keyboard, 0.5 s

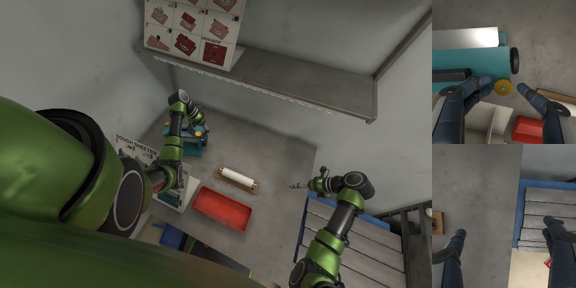R 426 805 261, 8 98 16, 96 -3 -27, 126, tips 0 -75 146, 12 74 147, -12 74 147. L -95 783 574, 0 100 1, 97 0 -26, 43, tips 0 31 145, 12 -29 147, -12 -29 146. Base. Head 26 57. Camera 1808, 0 84 54, 100 0 0

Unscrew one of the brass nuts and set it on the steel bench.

L> f1 s1 e6 x1
